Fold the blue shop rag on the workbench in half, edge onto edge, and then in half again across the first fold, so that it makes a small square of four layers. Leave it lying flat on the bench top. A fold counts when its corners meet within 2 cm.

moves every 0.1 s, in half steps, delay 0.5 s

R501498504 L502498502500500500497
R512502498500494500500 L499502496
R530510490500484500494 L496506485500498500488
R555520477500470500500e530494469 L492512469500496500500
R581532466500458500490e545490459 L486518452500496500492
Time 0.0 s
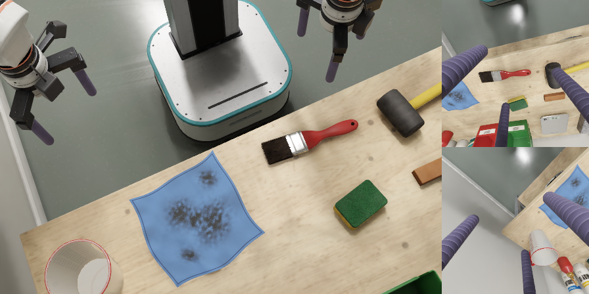C569 R416699347500600500591500542116e361682415 L542715384500600500591500542116e566645479

R598540460498452500500e557494451 L483524443500496500500
R600548460498450500496 L483528443498494500494
R597552462498452498500 L483528445
R593558465498456498497 L480528449498496502494
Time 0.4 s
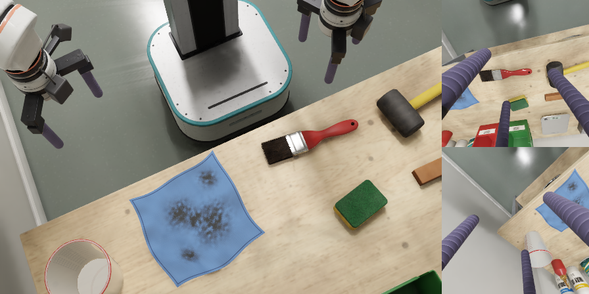C569 R420701345500600500587500550114e363682413 L541716381500600500590500543104e565645477

R591562465498458498500 L482530449498496502500
R589566463498460498500 L484532450498496500494
R587570465498462498500 L484536452498496500500
R583574468498462498496 L484538454498496500497
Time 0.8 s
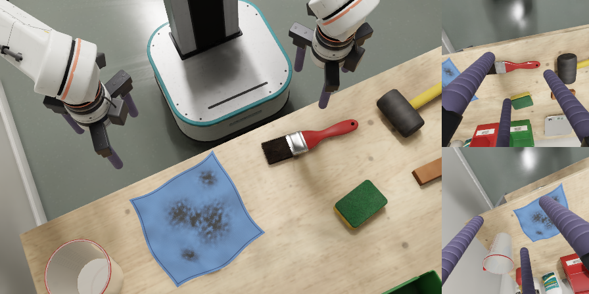C569 R441711336499600501563500577102e375681403 L537722368500600501589499546090e559651466

R576576469498464498500 L487544458498496500500
R570578472498466500500 L489550462498496500500
R557578479498470500500 L490556468
R542576485498474498500 L493560479498498500500e498544468
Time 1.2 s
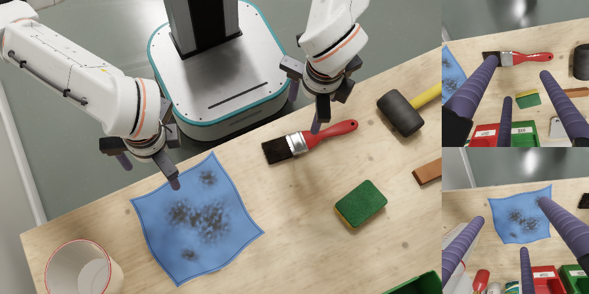C569 R461726327499600501536500593099e388683393 L533730356500600501587500549078e554658454

R525560491498482498500 L496552487
R515536496498488498500 L499532494498498500500
R508516501 L498514500
R502504502498498500500
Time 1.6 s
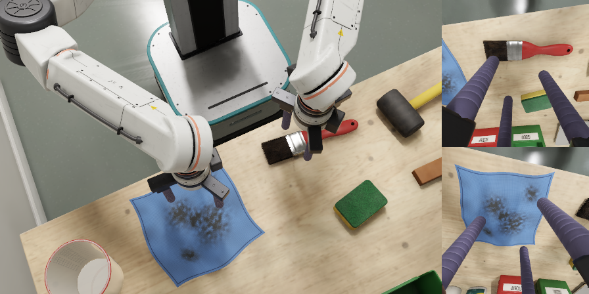C569 R477744320499600501510499599095e401689384 L530740346500600501586500551075e548668444

L501498504
hold
hold
hold
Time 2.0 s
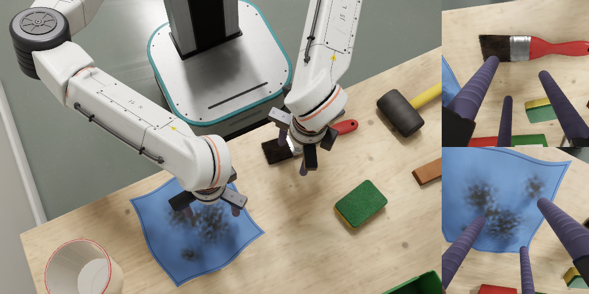C569 R482755318500600501497499600095e406695381 L529751343500600500585500553075e548674440

R501496504
R501494504 L501496506
R501494504
L501496504
hold
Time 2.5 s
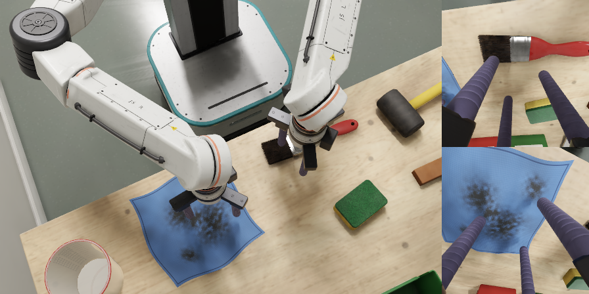C569 R482756318500600500497500600095e406695381 L529751343500600500585500553075e548674440

hold
R503514504
R505528505 L501498504
R504534502
R502532502
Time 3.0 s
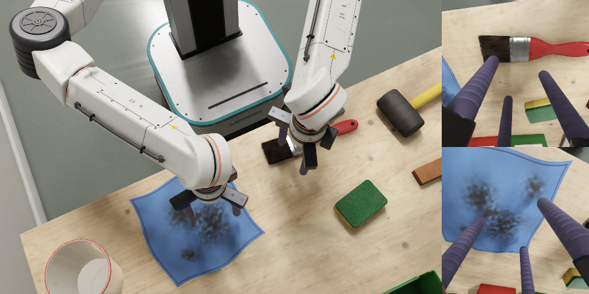C569 R482755318500600500497500600095e406695381 L529750343500600500585500553075e548674440

R502522502
R501512504
hold
hold
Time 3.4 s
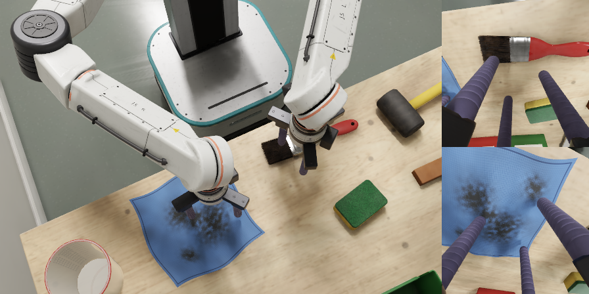C569 R483760318500600500497500600095e406697380 L529751343500600500585500553075e548674440

hold
R509504507
R519504510
R530504516
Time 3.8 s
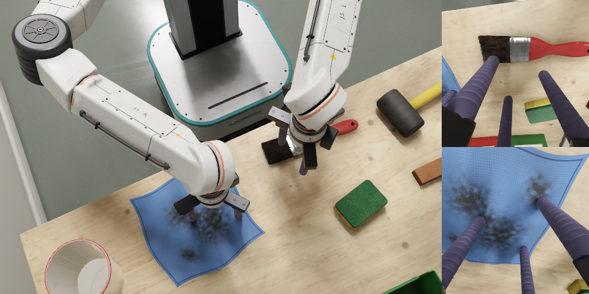C569 R483764318500600500497500600095e405699380 L529750343500600500585500553075e548674440

R540504517
R542504519
R542504519
R542504519
R542504519
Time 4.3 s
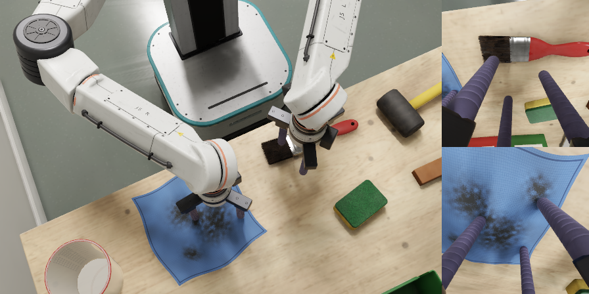C569 R485764319500600500497500600095e406699379 L529750343500600500585500553075e548674440

R534504518
R525504513
R513504508
hold
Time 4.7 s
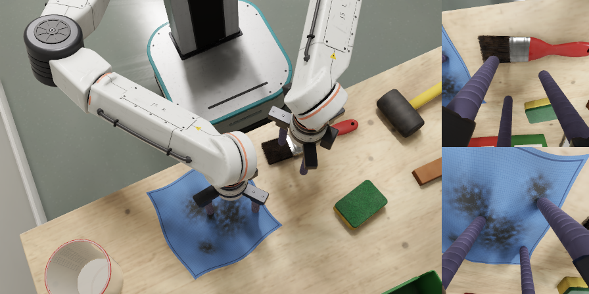C569 R493764322500600500497500600095e412699378 L529750343500600500585500553075e548674440

hold
R496482501500500500497 L496500500
R487462494500500500490 L490500497
R464456481 L485502494
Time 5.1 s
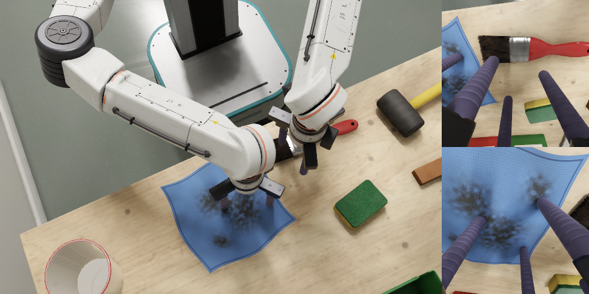C569 R500764325500600500497500600095e417698378 L529751343500600500585500553075e548674440

R443464469500500500488 L479502491
R434474462 L475504489
R438482464 L477506489
R462490479 L489504495e498530484
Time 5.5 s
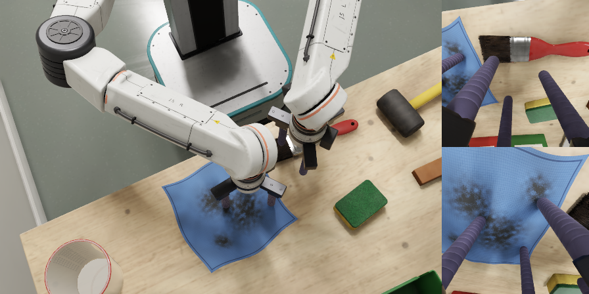C569 R500763325500600500497500600095e417698378 L529751343500600500585500553075e548674440

L498500502e516526488
Le520524488
Le520524488
Le518526488
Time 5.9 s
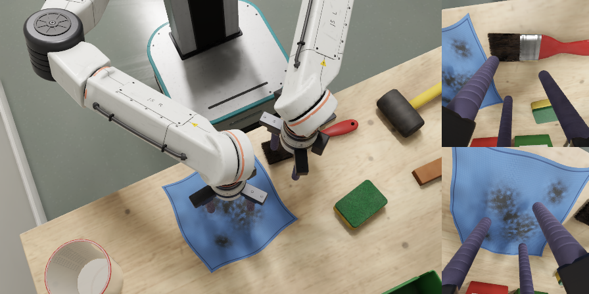C569 R489755319501600500497500600078e411695380 L524751340500600500585500553075e544678437

R498498502 L500498502e516528488
Le513530490
Le513528490
Le511528489
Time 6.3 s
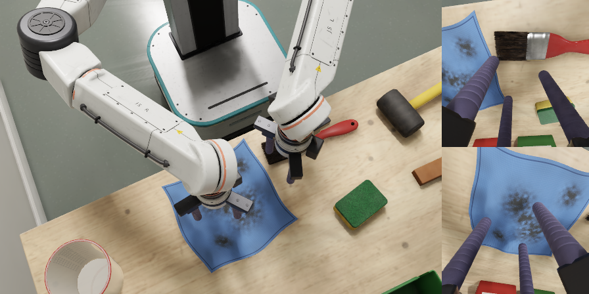C569 R485754316500600500497500600078e410694380 L522752339500600500585500553075e546681436

Le509530489
R492498497500500500497 L496500501
R464496481 L483502494e478532481
R440496466 L470506484
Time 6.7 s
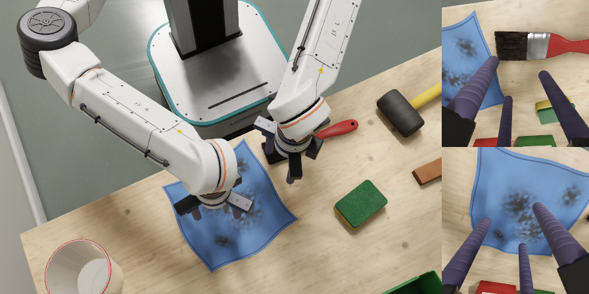C569 R484754316500600500497500600078e409694380 L522752339500600500585500553075e551685434

R429498459 L462508481
R436500464 L464508481
R453500474 L475506487
R473500487 L487502494
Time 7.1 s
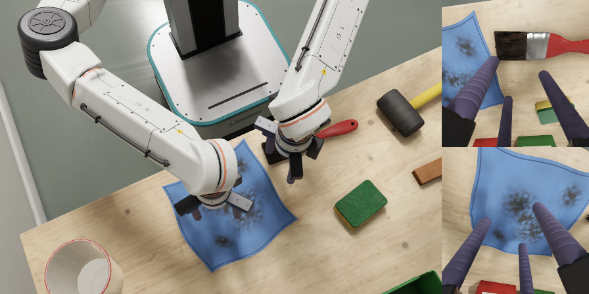C569 R484754315500600500497500600078e409694380 L522752339500600500585500553075e553689433

R489498495 L496498501
L500498504
hold
hold
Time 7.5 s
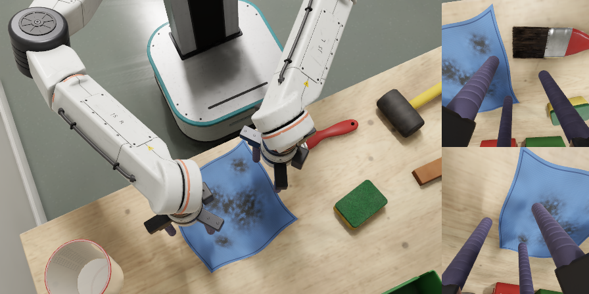C569 R470754307501600500497500600075e404695381 L514754334500600500585500553075e543695429

hold
R501498504
L501498508
hold
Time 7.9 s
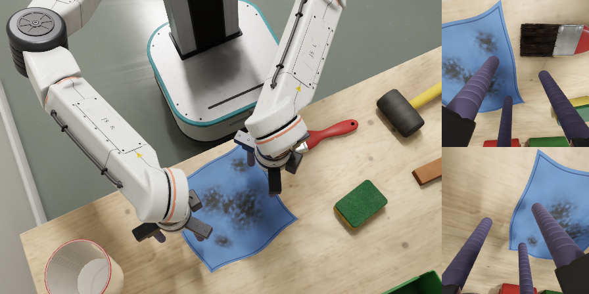C569 R466754304500600500497500600075e404695381 L513754333500600500585500553075e539697428

hold
hold
R498514504 L500516504
R496530503 L500534504
R496538501 L500540504
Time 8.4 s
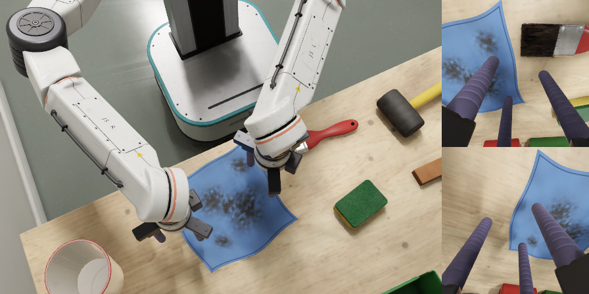C569 R466755304500600500497500600075e404695381 L512755333500600500585500552075e539697428

R500534502 L501534504
R501524504 L501522504
R501512504 L501512506
hold
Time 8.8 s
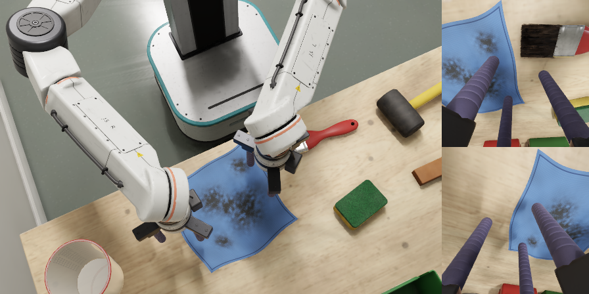C569 R466756304500600500497500600075e403696381 L512756333500600500585500553075e540697428

hold
hold
R503504504500500500490 L498506502500500500489
R505504505500500500490 L496506501500500500478
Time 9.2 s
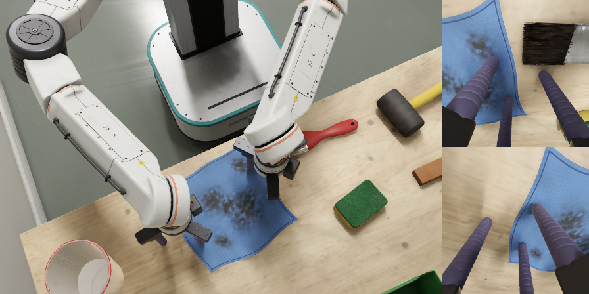C569 R465764304500600500497500600075e402700380 L512764333500600500585500553075e541699428

R505504505500500502490 L494506501
R505504505500500502490 L496506500500502498483
R507504507500500500490 L496506500
R505504507500500500490 L498506502500500500488
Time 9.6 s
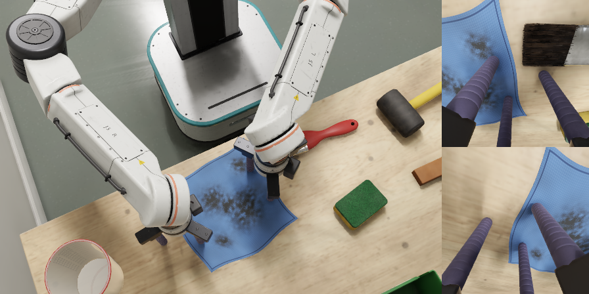C569 R465764304500600500497500600075e402700380 L512764333500600500585500553075e542699428

R505504507500500502490 L496506501
R505504505500500502490 L496506500500500498489
R507504505500500500490
R505504505500500500490 L496506501500500498490
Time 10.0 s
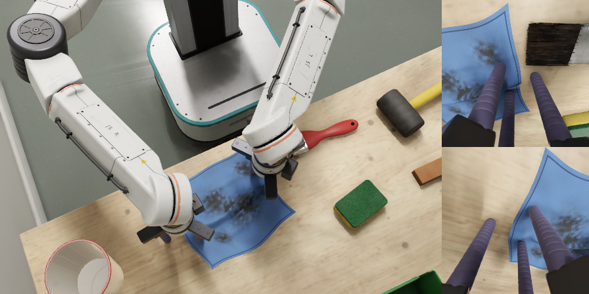C569 R466764305500600500497500600056e402700380 L511764332500600499585501552042e539701427

R505504505500500502490 L494506501500500500490
R505504505500500502490 L496506501500500500495
R505504505500500500490 L498504504500500500495
R501502504500500500491 L498504504500500500495
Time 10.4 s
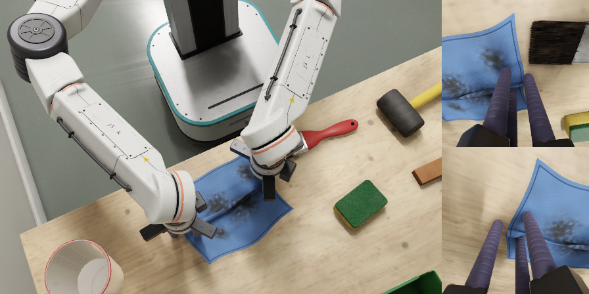C569 R468764306500600500497500600037e403700380 L510764332499600499585501552020e537702427

R500502502500500500493
R500502502500500500495
R500502502500500500495
R500502502500500502495
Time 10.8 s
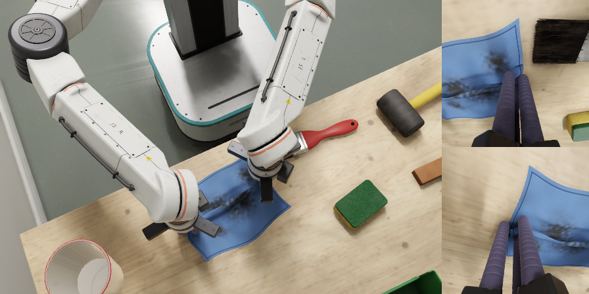C569 R469764306500600500497500600017e403700380 L509764331500600499585500552009e535703427

hold
hold
hold
hold
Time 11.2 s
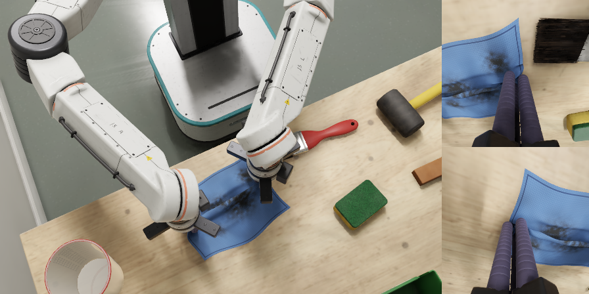C569 R469764307501600500497500600009e403700380 L509764331500600499585500552009e534704427

hold
R500494502494502497500 L500494504496500498500
R500486502489502493500 L500486504491500493500
R502474502483500488500 L501476504481500490500
R503466504478500485500 L501468504475500487500e540444519
R503464504474500485500 L503464504474500485500
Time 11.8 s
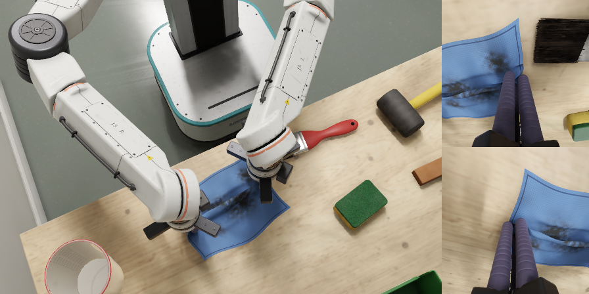C569 R469764307500600500497500600009e403699380 L509764331500600499585500552009e534704427

R502466500472500484500 L502466502474500485500
R502464498472500482500 L502462500472500484500
R502458500472500482500 L502458502472500482500
R502444500472500482500 L502446500472500482500e493450527
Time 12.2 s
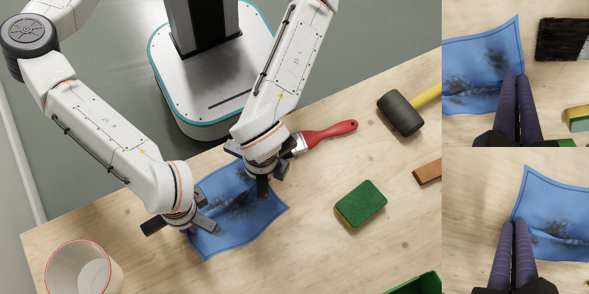C569 R469762306505600493498507600009e397700382 L508762330505600492585500552009e539696429

R502432498472498482500 L500434498472500482490e489456525
R502432486474498485490 L501430488476500485500
R501438472478500485500 L501438472479500487500
R504458454485500490500 L506458454485500492500
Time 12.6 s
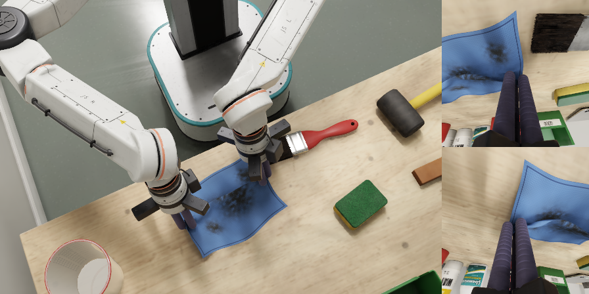C569 R469754306517595472500528596009e384702387 L509754330517594472585500552009e544682435

R507480442493500495500e527506481 L507480444491500495500
R510494451 L508494451
R506498468 L508498467
R502492486496500500500 L503494488
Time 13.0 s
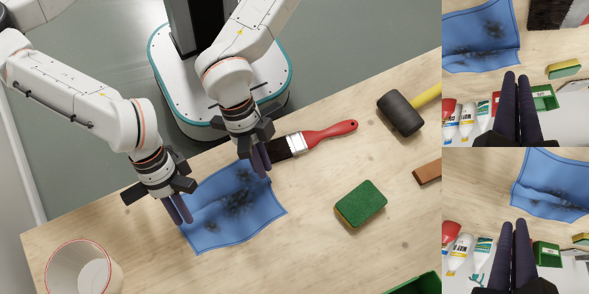C569 R470741304528584453504547588009e374703392 L509741329529584453585500552009e542670441

L502494502
hold
hold
hold
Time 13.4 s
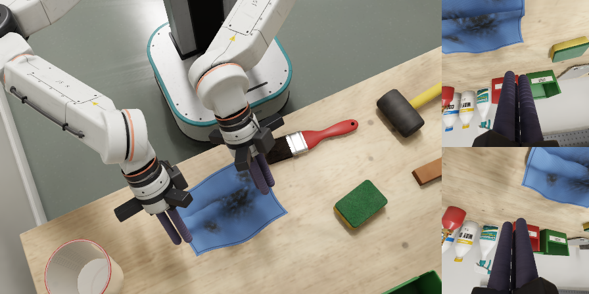C569 R471736293532579448507552585009e378704390 L510736317532579448585500553009e535676438

hold
L500498502
R503498504 L500496500
hold
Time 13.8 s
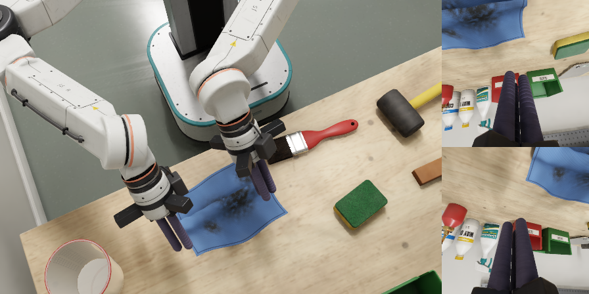C569 R471735291533578447507554584009e378704390 L510735316532579447585500552009e535677437

R502498502
hold
hold
hold
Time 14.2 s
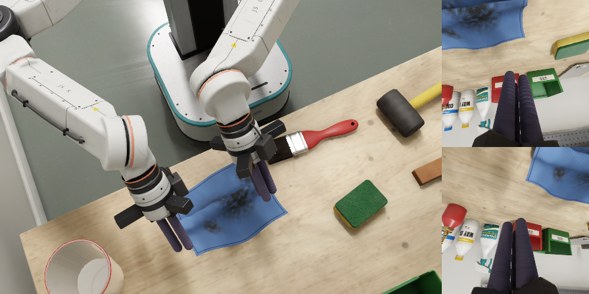C569 R471735291533578447507554584009e378704390 L510735315532579447585500552009e534677437

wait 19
R499502508508502503510 L503504510506502503509
R498508516515502508524 L502510516515502508519
R495516524524502515500 L503516525526504515500
R490524531534504520540 L504526535534506518531
R489532539539504523522 L505534541540506521500
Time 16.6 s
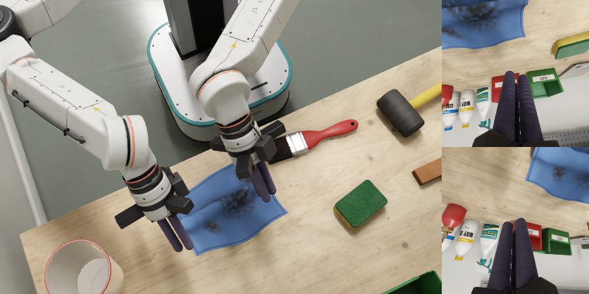C569 R471735291533578447507554584009e379704390 L510735315532579447585500552009e534678437

R489542543543504526518 L502544545543506524514
R486552545543504526500 L502554547541506523500
R487556543539504523505 L502560547539504523504
R490546533528504518500 L503546539530504518500
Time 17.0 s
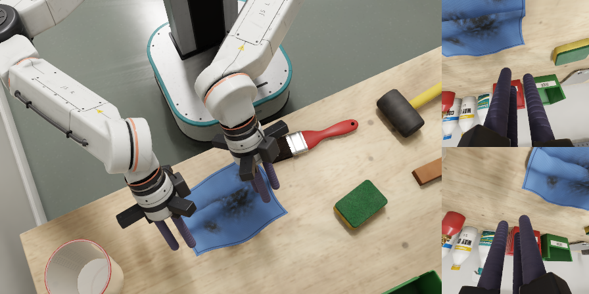C569 R470738294527586456505544589032e382701388 L510738318526586456586499551028e536680435

R495528522519502512500 L501530528519504510500
R498510516 L500512518510500503500
R499500508
L503500510500500500500
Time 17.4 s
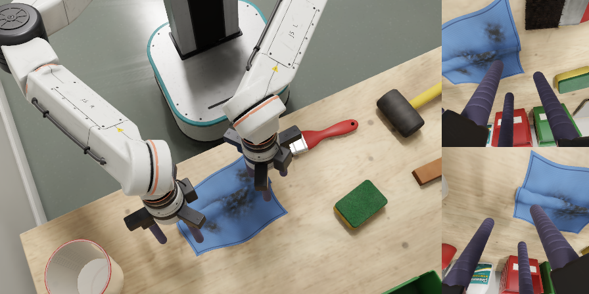C569 R467747302510598484502515599068e395696384 L511747326509598484589499546057e537691430

hold
L505498507
hold
hold
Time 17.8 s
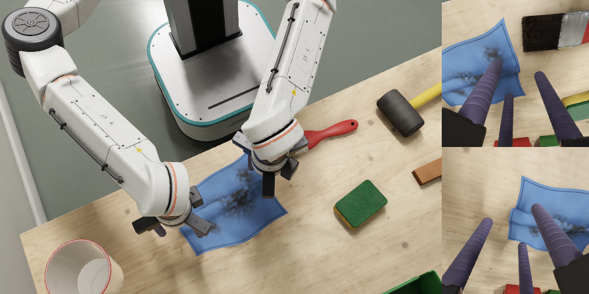C569 R466755307500600500503500600073e401696382 L511755331500600500590500544061e532701427

hold
R501496504
hold
R501496504
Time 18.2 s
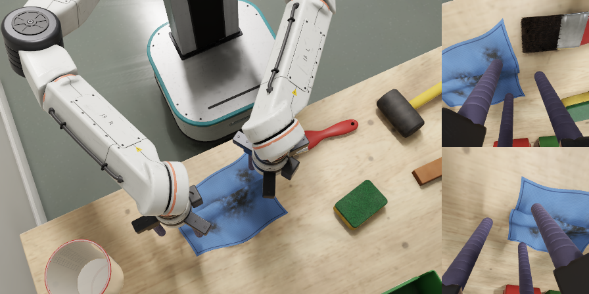C569 R466755307500600500503500600073e401696382 L511755331500600500590500544061e533701427

R500496504
hold
hold
hold
